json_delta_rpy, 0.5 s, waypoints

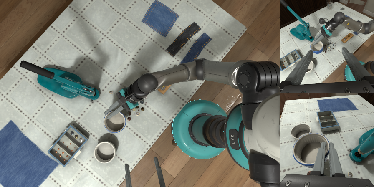R 504 -123 855, 71 41 -57, 46 -88 -5, 9. L 387 48 1067, 9 -77 -63, -99 -14 3, 80. Camera 384 -89 1805, -1 -11 -99, -100 9 0

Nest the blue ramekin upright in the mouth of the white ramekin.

{"right": {"position": {"x": 37.6, "y": 76.5, "z": 0.3}, "rotation": {"roll": 0.5, "pitch": 0.2, "yaw": 4.6}, "grip": 0.00}, "left": {"position": {"x": -0.2, "y": 0.1, "z": 0.0}}}
